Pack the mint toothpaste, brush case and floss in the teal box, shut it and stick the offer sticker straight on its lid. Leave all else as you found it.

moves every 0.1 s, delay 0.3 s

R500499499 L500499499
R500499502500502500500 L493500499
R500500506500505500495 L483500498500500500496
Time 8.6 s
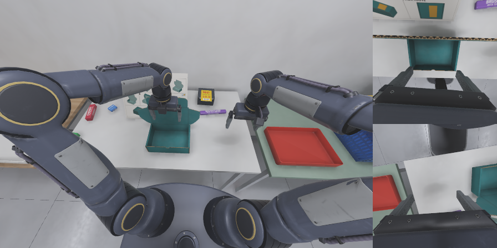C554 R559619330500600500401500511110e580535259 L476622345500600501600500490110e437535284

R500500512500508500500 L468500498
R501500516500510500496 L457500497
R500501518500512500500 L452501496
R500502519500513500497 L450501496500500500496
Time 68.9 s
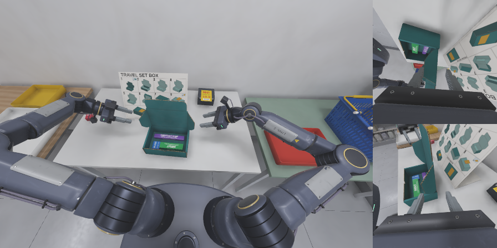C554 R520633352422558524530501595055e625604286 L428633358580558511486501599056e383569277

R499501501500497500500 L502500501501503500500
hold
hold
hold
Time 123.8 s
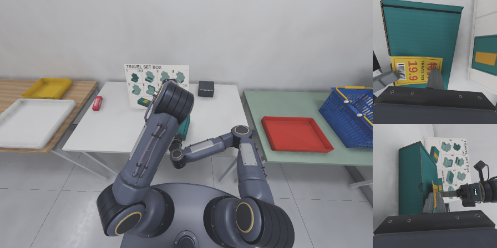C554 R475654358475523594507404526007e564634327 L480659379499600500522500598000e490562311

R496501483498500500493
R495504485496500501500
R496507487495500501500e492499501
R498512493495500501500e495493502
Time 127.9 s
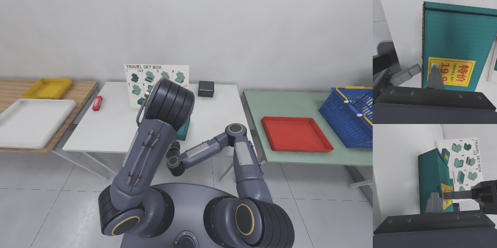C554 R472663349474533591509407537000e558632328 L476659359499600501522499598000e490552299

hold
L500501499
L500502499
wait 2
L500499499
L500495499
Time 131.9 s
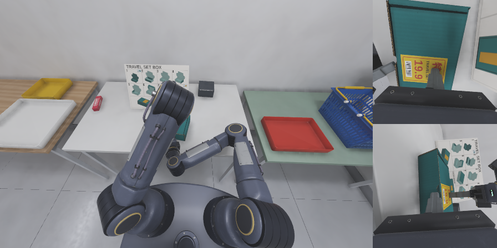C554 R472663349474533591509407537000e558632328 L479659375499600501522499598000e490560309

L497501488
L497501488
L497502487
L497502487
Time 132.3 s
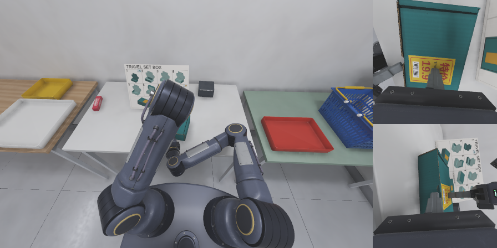C554 R472663349474533591509407537000e558632328 L478659370499600501522499598000e490557306

L497502486e503498495
L497502486
L497502486
L497502486
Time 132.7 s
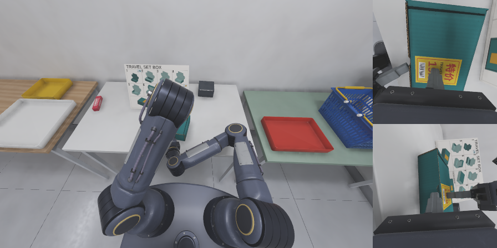C554 R472663349474533591509407537000e558632328 L477659366499600501522499598000e490555304

L496502486
L496502486
L497502488
L498502491
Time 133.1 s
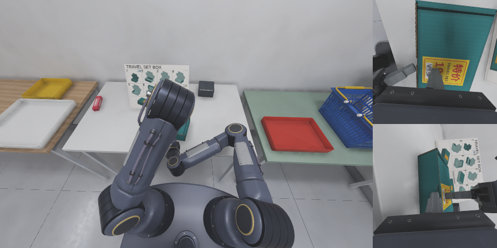C554 R472663349474533591509407537000e558632328 L476659362500600502522499598000e490553301

hold
L499502496
hold
L499500497
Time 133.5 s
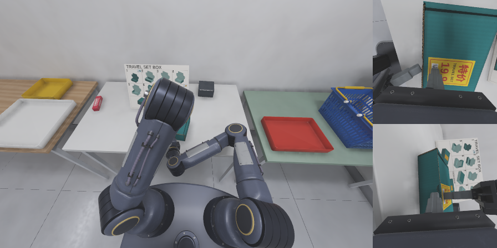C554 R472663349474533591509407537000e558632328 L476659359500600502522499598000e490551299

L499493497
R500499499 L499483498
R501497490 L495471502
R503495481 L488465503500500500514
R512490476500498501500 L480466502500500500512
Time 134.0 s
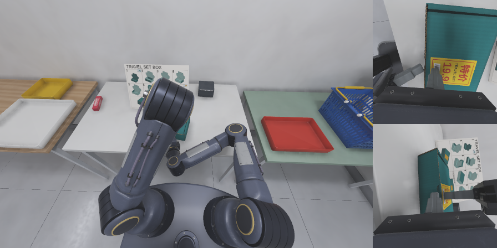C554 R472663349474533591509407537000e558632328 L475658358499600500522500598000e490551298

R522484477499496502500 L474468501500500500528
R529481483499495502500 L471472499e485491496
R533481488500495502515 L469475498500500500540
R535482492500495503500 L467478495500500500530
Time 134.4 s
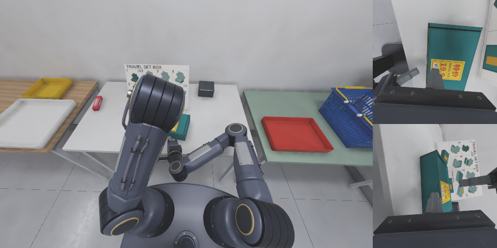C554 R476659342472533590509408537000e558631328 L469644359499600501522500598000e485546294

R537483495500494503532 L464480493500500500540
R537484496500494503500 L463483491500500500529
R538484497499494503540e567476468 L462486491500500501527
R538484498499494503534 L462489491
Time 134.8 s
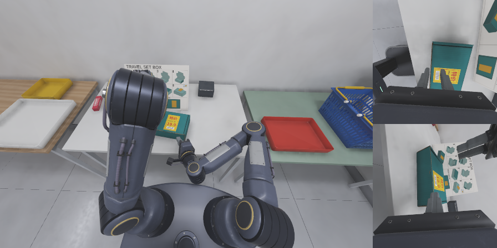C554 R489652337464533587510408539000e575625326 L456634358500600501522499598034e478541291

R536486500500494502535 L463491491500500500508
R535486502500494502500 L465493491
R535487504500495503517 L470496491500500500503
R533489505500495503500 L477498492
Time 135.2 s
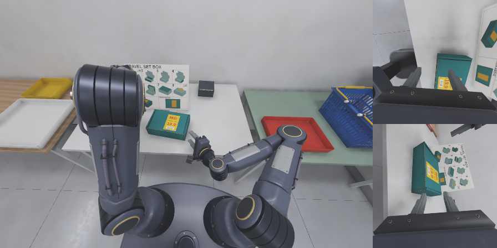C554 R506645337455532583510409540050e602614313 L440628355499600500522500598075e468537289

R526492506500496502505 L485499494
R520495506500497501500 L491500496
R514497505500497501500
R508498502
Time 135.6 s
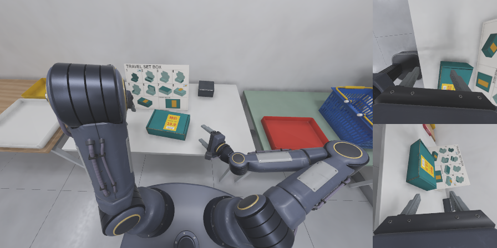C554 R520640339448530580510409541080e624602288 L428627352500600500522500598080e461536289

hold
hold
hold
hold
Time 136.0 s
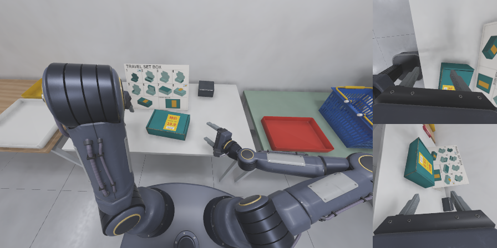C554 R525639340445530578510410542080e629597275 L427627351500600500522500598080e460536289

hold
hold
hold
hold
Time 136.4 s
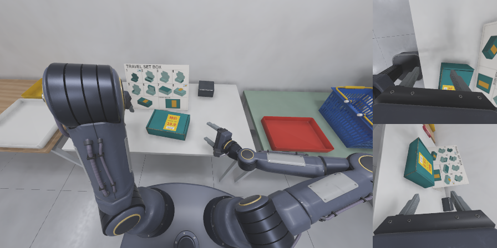C554 R525639340445530578510410542080e629597275 L427627351500600500522500598080e460536289

hold
hold
hold
hold
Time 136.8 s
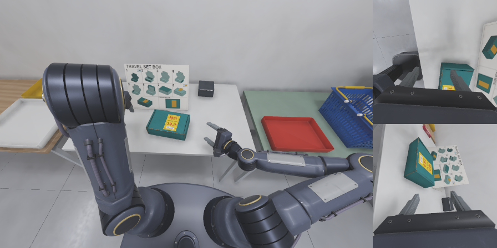C554 R525639340445530578510410542080e629597275 L427627351500600500522500598080e460536289

done
